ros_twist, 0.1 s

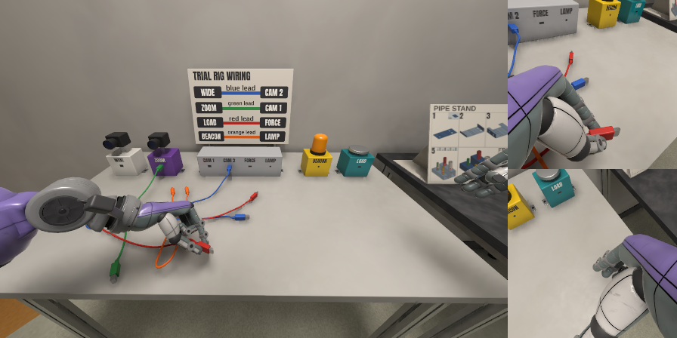R 418 -344 242, 5 66 -75, 61 -62 -50, 96, tips 15 -12 123, 21 106 124, 4 106 125, -13 107 122. L 424 116 68, -30 -57 -76, -92 38 8, 0, tips 16 -36 124, 16 -56 126, 6 -45 65, -10 -42 57. Base. Camera 203 1 391, 85 1 -52, 1 -100 0

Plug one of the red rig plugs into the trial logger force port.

right_twist: {linear: {x: 0.000, y: 0.000, z: 0.000}, angular: {x: 0.00, y: 0.00, z: 0.00}}
right_gripper: {position: 0.096}
right_thumb: {thumb_x: 0.000, thumb_y: 0.000, thumb_z: 0.000}
right_index: {index_x: 0.000, index_y: 0.000, index_z: 0.000}
right_middle: {middle_x: 0.000, middle_y: 0.000, middle_z: 0.000}
right_ring: {ring_x: 0.000, ring_y: 0.000, ring_z: 0.000}
left_twist: {linear: {x: 0.106, y: -0.029, z: 0.044}, angular: {x: 0.18, y: 0.51, z: 0.73}}
left_gripper: {position: 0.000}
left_thumb: {thumb_x: 0.000, thumb_y: 0.000, thumb_z: 0.000}
left_index: {index_x: 0.000, index_y: 0.000, index_z: 0.000}
left_middle: {middle_x: 0.000, middle_y: 0.000, middle_z: 0.000}
left_ring: {ring_x: 0.000, ring_y: 0.000, ring_z: 0.000}
cmd_vel: {linear: {x: 0.000, y: 0.000}, angular: {z: 0.00}}
